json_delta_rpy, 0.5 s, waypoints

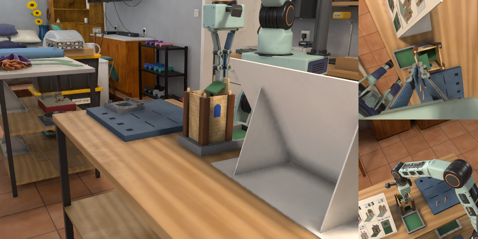R 533 103 1025, -1 1 -100, 95 -31 -1, 3. Base. Camera 1335 655 1183, -72 -63 -29, -66 75 1

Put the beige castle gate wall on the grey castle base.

{"arm": {"position": {"x": -0.4, "y": 1.8, "z": -38.4}, "rotation": {"roll": 0.1, "pitch": -0.2, "yaw": 0.0}, "grip": 0.00}, "base": {"forward": -0.1, "left": -0.2, "turn_left": 0.0}}
